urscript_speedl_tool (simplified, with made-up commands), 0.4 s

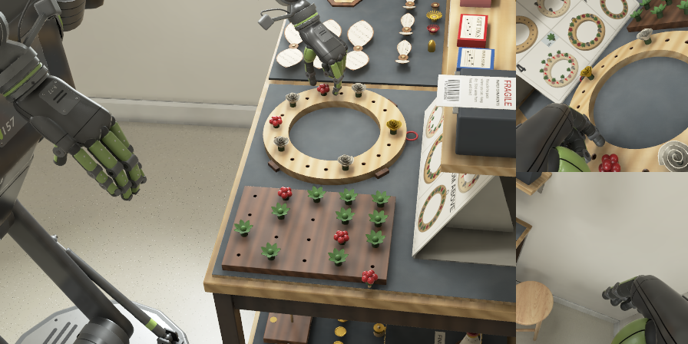R -272 718 804, 0 100 0, 90 0 -43, 96, tips 15 -12 123, 21 106 124, 4 106 125, -13 107 122, -28 104 102. L 38 1164 1526, -3 100 -7, -75 3 66, 30, tips 15 -16 124, 15 -78 125, 6 -44 74, -10 -41 65, -22 -40 58. Base. Camera 1217, -6 68 73, 100 9 0

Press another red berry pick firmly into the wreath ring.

right: speedl(in_tool([0.000, 0.000, 0.000, 0.00, 0.00, 0.00]), a=5)
right: rq_move(0)
right: set_thumb([0.000, 0.000, 0.000])
right: set_index([0.000, 0.000, 0.000])
right: set_middle([0.000, 0.000, 0.000])
right: set_ring([0.000, 0.000, 0.000])
right: set_little([0.000, 0.000, 0.000])
left: speedl(in_tool([0.007, 0.049, -0.042, 0.00, -0.14, 0.00]), a=5)
left: rq_move(176)
left: set_thumb([0.000, 0.000, 0.000])
left: set_index([0.000, 0.000, 0.000])
left: set_middle([0.000, 0.000, 0.000])
left: set_ring([0.000, 0.003, 0.000])
left: set_little([0.002, 0.002, 0.004])
set_base([0.000, 0.000, 0.000])
